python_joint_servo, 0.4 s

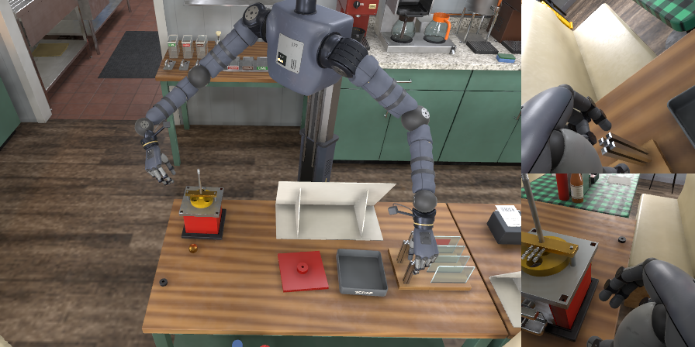R joints 45 22 -45 39 98 -63 -47, 590 -154 952, -34 39 -85, 72 69 2, 41, tips 15 19 124, 24 75 125, 6 75 125, -10 40 66, -21 39 60. L joints -42 38 37 75 51 -29 10, 193 703 901, 0 0 -100, -68 -73 0, 26, tips 15 -18 124, 15 -75 125, 6 -44 74, -10 -40 66, -21 -39 60. Torso joints 928. Base. Camera 1126 972 2000, -51 -56 -65, -75 66 1
right.servo_j([0.789, 0.380, -0.790, 0.675, 1.713, -1.103, -0.820])
right.gripper.move(0.041)
right.move_thumb(0.015, 0.019, 0.124)
right.move_index(0.024, 0.075, 0.125)
right.move_middle(0.006, 0.075, 0.125)
right.move_ring(-0.010, 0.040, 0.066)
right.move_little(-0.021, 0.039, 0.060)
left.servo_j([-0.734, 0.666, 0.639, 1.315, 0.884, -0.513, 0.175])
left.gripper.move(0.026)
left.move_thumb(0.015, -0.018, 0.124)
left.move_index(0.015, -0.075, 0.125)
left.move_middle(0.006, -0.044, 0.074)
left.move_ring(-0.010, -0.040, 0.066)
left.move_little(-0.021, -0.039, 0.060)
torso.move(0.928)
base.move(0.000, 0.000, 0.000)

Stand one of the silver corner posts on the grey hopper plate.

right.move_thumb(0.015, 0.018, 0.124)
left.servo_j([-0.732, 0.664, 0.633, 1.309, 0.881, -0.500, 0.165])
left.move_thumb(0.015, -0.019, 0.124)
left.move_little(-0.022, -0.039, 0.060)
